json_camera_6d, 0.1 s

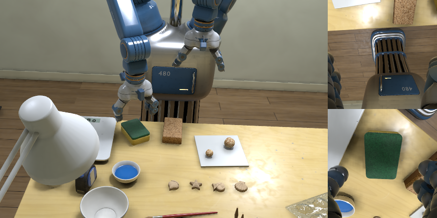R -92 7 1155, -5 82 56, 86 -25 44, 87, tips 0 -56 116, 15 54 117, -15 54 117. L 113 -149 1157, -5 83 56, -100 -4 -3, 115, tips 0 72 116, 15 -71 117, -15 -71 117. Camera 754, 5 -83 -56
{"right": {"position": [-0.092, 0.007, 1.155], "rotation": [-0.500, -0.509, 0.700, 0.864, -0.248, 0.437], "gripper": 0.087, "thumb": [0.000, -0.056, 0.116], "index": [0.015, 0.054, 0.117], "middle": [-0.015, 0.054, 0.117]}, "left": {"position": [0.113, -0.149, 1.157], "rotation": [0.001, 0.561, -0.828, -0.999, -0.042, -0.029], "gripper": 0.115, "thumb": [0.000, 0.072, 0.116], "index": [0.015, -0.071, 0.117], "middle": [-0.015, -0.071, 0.117]}}

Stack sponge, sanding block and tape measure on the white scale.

{"right": {"position": [-0.091, 0.019, 1.162], "rotation": [-0.500, -0.509, 0.701, 0.865, -0.248, 0.437], "gripper": 0.088, "thumb": [0.000, -0.056, 0.116], "index": [0.015, 0.054, 0.117], "middle": [-0.015, 0.054, 0.117]}, "left": {"position": [0.113, -0.149, 1.157], "rotation": [0.001, 0.561, -0.828, -0.999, -0.042, -0.029], "gripper": 0.115, "thumb": [0.000, 0.072, 0.116], "index": [0.015, -0.071, 0.117], "middle": [-0.015, -0.071, 0.117]}}
